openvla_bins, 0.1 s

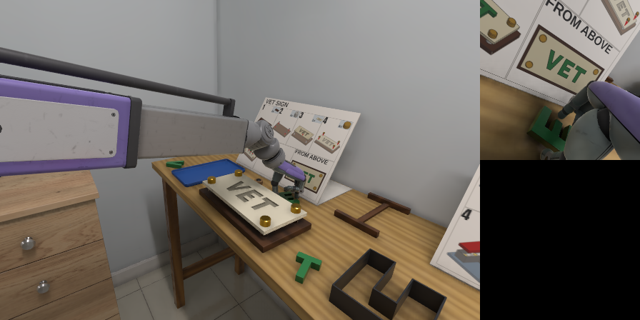R 146 110 758, -2 93 36, 97 -7 25, 27, tips 15 16 122, 15 80 123, 6 36 87, -9 31 78, -18 32 70. Base. Camera 391, 2 -93 -36

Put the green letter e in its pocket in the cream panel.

128 128 128 128 128 128 66 128 130 128 127 126 128 128 128 128 128 128 128 128 128 128 128 128 128
